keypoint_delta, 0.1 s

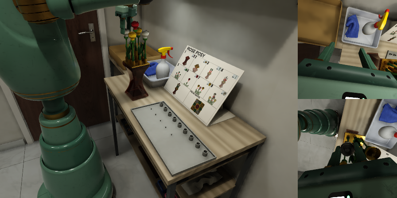R -116 220 1000, -10 99 6, 56 0 83, 37. L -118 232 1295, 34 93 16, 42 0 -91, 70. Base. Camera 1393, 1 53 84, 100 -1 0

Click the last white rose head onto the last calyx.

R499503499506501509495501493 L500500500 B500500500
